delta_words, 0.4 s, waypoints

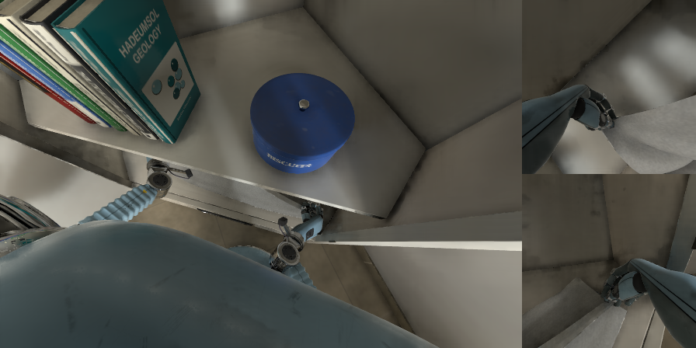R 169 679 125, -27 69 67, 96 16 22, 0, tips 15 88 123, 24 93 126, 7 101 128, -11 92 122, -28 96 107. L -374 581 395, -25 81 53, 13 57 -81, 0, tips 16 -88 123, 25 -99 127, 6 -101 127, -11 -99 123, -27 -101 106. Camera 954, 0 93 36, 100 0 0

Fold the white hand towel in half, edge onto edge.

R right 2 tipaway 0t503514492i499490496m499490496r500500500l500500500 L left 1 up 3 away 2 tipaway 1t502490494i498510496m500505498r500500500l500499500
